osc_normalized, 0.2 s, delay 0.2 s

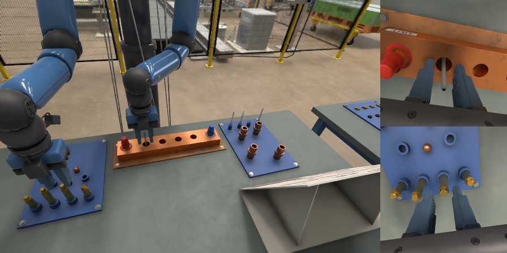R 570 -247 103, 0 0 -100, -1 100 0, 28. L 412 -24 60, 0 0 -100, -1 100 0, 30. Base. Camera 912 -15 539, -72 22 -65, 25 97 5

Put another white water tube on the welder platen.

[0.000, 0.000, 0.000, 0.000, 0.000, 0.000, 0.41, -0.140, 0.057, 0.011, 0.001, 0.003, 0.000, 0.45, 0.000, 0.000, 0.000]
